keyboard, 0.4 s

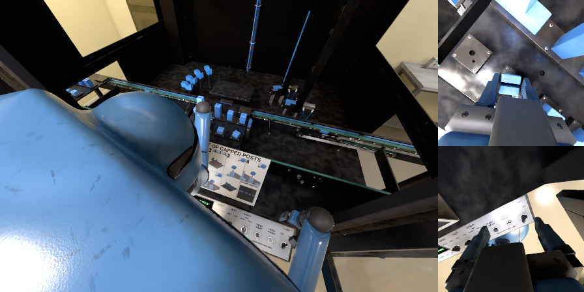R 334 741 112, 5 100 7, 81 0 -58, 94. L -93 666 671, -7 91 42, 99 0 16, 47. Base. Head 51 53. Camera 854, 0 80 60, 100 0 0

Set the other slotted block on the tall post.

L> r2 x47
